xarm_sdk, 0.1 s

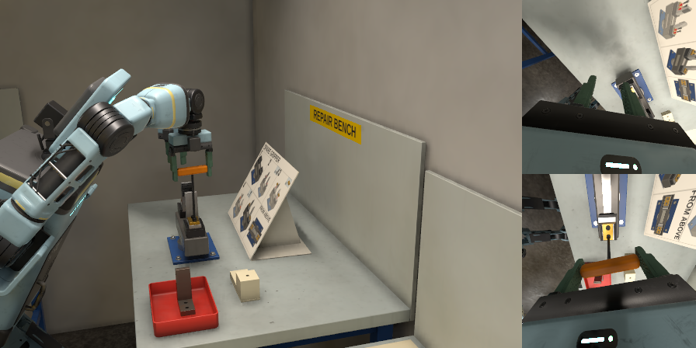R 479 70 1136, 0 0 -100, 93 36 0, 89. L 410 381 1101, 0 0 -100, 82 -58 0, 46. Base. Camera 568 -1381 1546, 7 96 -28, 100 -8 -2
right.set_servo_cartesian([478.8, 70.3, 1135.6, 179.9, -0.1, 110.8])
right.set_gripper_position(690)
left.set_servo_cartesian([410.5, 381.1, 1100.8, 179.8, -0.1, 54.9])
left.set_gripper_position(352)
base.move(0.0, 0.0, 0.0)

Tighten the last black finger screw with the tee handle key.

right.set_servo_cartesian([479.1, 70.2, 1141.0, 179.6, -0.7, 130.5])
right.set_gripper_position(614)
left.set_servo_cartesian([410.3, 381.1, 1100.8, 179.8, -0.1, 54.9])
base.move(0.1, 0.0, 0.0)
